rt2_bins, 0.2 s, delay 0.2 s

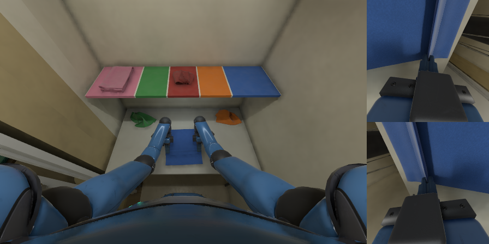R 461 -113 850, -53 -2 -85, 85 3 -53, 5. L 448 114 855, -53 -2 -84, -84 -4 54, 5. Base. Head 0 54. Camera 104 0 1695, 58 0 -81, 0 -100 0

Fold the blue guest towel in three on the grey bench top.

0 128 128 127 128 130 128 255 128 128 128 129 130 128 255 128 128 128 128 128
